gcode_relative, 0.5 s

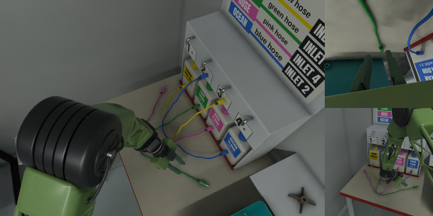R 803 -124 69, -6 -69 -72, 100 -9 0, 32. Base. Camera 558 -154 1015, 44 19 -88, 39 -92 -1

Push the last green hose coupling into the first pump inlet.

G91 G1 X-4.3 Y-57.1 Z-21.8 A-0.1 B0.0 C0.5 S32.2
